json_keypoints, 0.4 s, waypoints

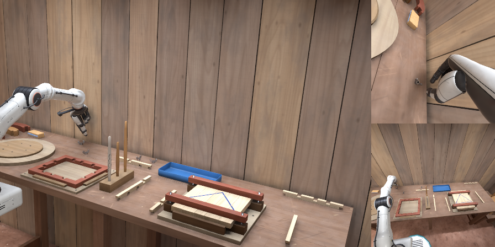R 931 185 80, 30 -23 -92, 59 80 -1, 6, tips 21 47 176, 22 86 178, 9 62 106, -14 57 93, -30 55 84. Base. Camera -862 -1255 790, 88 38 -27, 41 -91 6
{"arm": {"points": [894.6, 213.3, 190.4, 923.3, 175.0, 79.6, 938.8, 196.0, 79.4], "thumb": [21.3, 46.7, 176.2], "index": [22.3, 86.3, 177.6], "middle": [9.0, 61.9, 105.5], "ring": [-13.9, 57.0, 93.5], "little": [-29.9, 55.4, 84.4]}, "base": [0.0, 0.0, 0.000]}

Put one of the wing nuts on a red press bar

{"arm": {"points": [896.4, 217.0, 180.6, 925.7, 177.9, 70.0, 942.7, 201.1, 70.1], "thumb": [21.3, 45.0, 176.7], "index": [22.0, 88.4, 178.0], "middle": [8.9, 61.6, 105.7], "ring": [-13.9, 57.1, 93.6], "little": [-29.4, 55.5, 84.8]}, "base": [0.1, 0.1, 0.000]}
